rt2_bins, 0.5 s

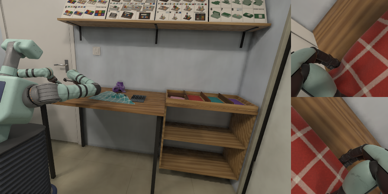R 662 -90 814, -1 -1 -100, 100 0 -1, 67, tips 13 -1 105, 18 79 106, 4 80 105. L 662 122 814, -1 0 -100, -100 1 1, 66, tips 13 0 104, 18 -80 107, 3 -78 105. Base. Camera -499 -850 1158, 95 13 -27, 15 -99 6

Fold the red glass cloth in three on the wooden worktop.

0 123 128 128 128 128 126 120 128 140 128 128 118 128 128 121 128 124 128 128 128 128 128 117 128 115 128 128 131 130 128 132 128 128 128 128
